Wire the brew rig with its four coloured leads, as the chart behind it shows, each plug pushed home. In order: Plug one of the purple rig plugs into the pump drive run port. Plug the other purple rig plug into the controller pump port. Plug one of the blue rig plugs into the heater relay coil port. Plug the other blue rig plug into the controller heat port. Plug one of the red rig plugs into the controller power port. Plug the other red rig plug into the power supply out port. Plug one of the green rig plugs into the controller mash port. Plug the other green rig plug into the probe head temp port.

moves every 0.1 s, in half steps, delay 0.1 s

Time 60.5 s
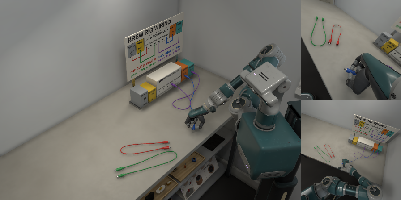C539 R555785546494597475403500525001t518535606i518557608m507543564r491541558l479541552e644686566

hold
R499500498
Rm500501499r500501499
hold
R500500500
R502498514500506500500
R504496532500514500500
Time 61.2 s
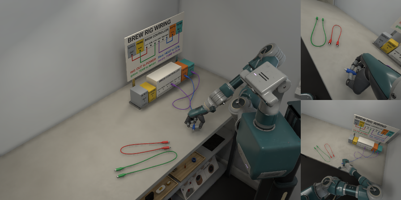C539 R555785546493597475403500525002t518534606i518557608m507545563r490542556l478541551e644685566

R505494551500528500500
R506492565500542500500
R506492574500552500500
R508492579500556500500
R509494581502558499500i501494497r500501499
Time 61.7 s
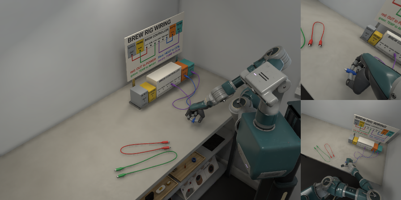C539 R556783560487596477414500551002t518534606i518557608m507545563r490542556l478541551e651688562

R510494579502558499500
R510494579502556499500t501506497i501493496
R508494579502556499500t501505498i501494497
R506494580501556497500t501506497i501493496
R504494580499558498500t501508496i502492495
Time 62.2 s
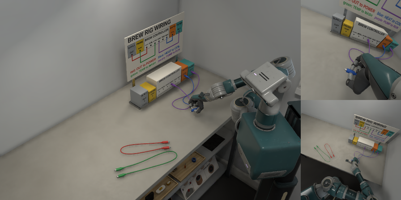C539 R559782581477596486449500586002t518534606i518557608m507545563r490543556l478541551e658700560

R504492580500558500500t501509496i502491495e479536526
R504494580502558499500t501510495i502490494e472536530
R505492578502556499500t501512494i502488493e466530532
R507492577501556497500e463518535
R508494579501556497500t502513494i503487493e457514536
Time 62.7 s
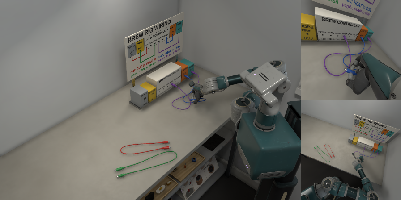C539 R560780602474597499497501600001t518535605i519557607m507545563r490543556l478541551e653708566

R508498579502558499500e447518538
R505502578502558499500t501512495i502489494e443516539
R504500579500556500500t502513494i503488493e438518536
R499502576499554498500t502514493i503487492e430514538
R495510573501554497500t502512494i503489493e426522538
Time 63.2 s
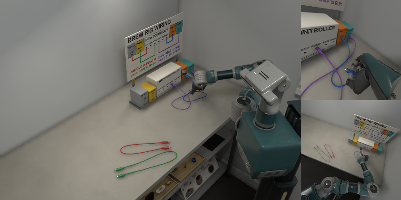C539 R563780625477597512549501587001t518535606i518556608m507545563r490543556l478541551e637713576

R489506566502546499500t501510495i502490494
R488510556502534499500t501509496i502491495
R488506542502520499500t501510495i502490494
R486502528500510500500t501506498i501494497
R492500513
